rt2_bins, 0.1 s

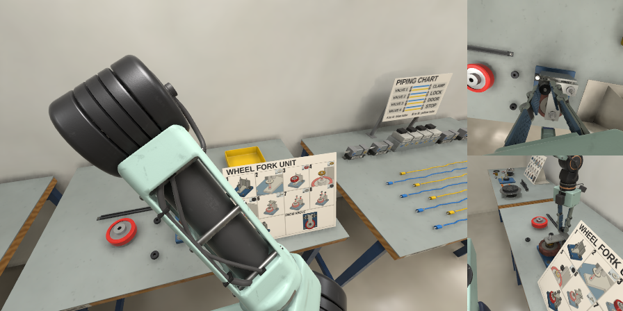R 477 212 131, 0 0 -100, 40 -92 0, 26. Base. Camera 2 116 715, 73 -17 -66, -23 -97 0

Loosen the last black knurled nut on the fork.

0 128 128 128 128 128 139 227 128 128 128
